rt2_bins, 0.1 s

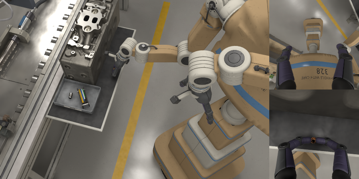R 361 -524 859, 26 -22 -94, -66 -76 0, 10, tips 0 -15 128, 0 11 128. L 313 -24 1329, -18 0 -98, 0 -100 0, 126, tips 0 75 146, 0 -74 147. Camera 681 193 2117, -25 -39 -88, -86 50 2

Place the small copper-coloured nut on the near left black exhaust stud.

0 128 128 130 128 128 128 255 128 128 128 128 127 128 128 128 128 128 128 128 0 128 128 128 128 128 128
